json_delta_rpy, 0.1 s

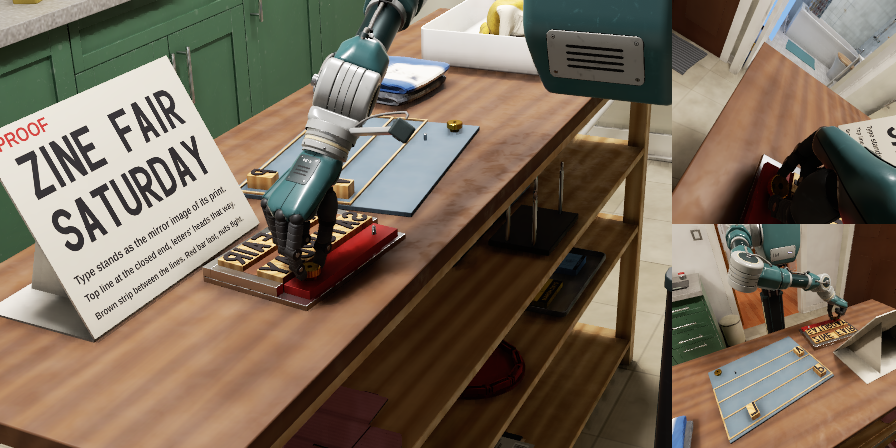R 365 168 39, 0 0 -100, 20 98 0, 9, tips 14 29 124, 16 64 125, 7 44 67, -9 40 59, -21 39 54. Base. Camera -291 1236 664, 45 -79 -41, -88 -48 -5

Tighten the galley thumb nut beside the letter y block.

{"arm": {"position": {"x": -0.2, "y": -0.7, "z": -0.3}, "rotation": {"roll": 0.0, "pitch": 0.0, "yaw": -3.7}, "grip": 0.00}}
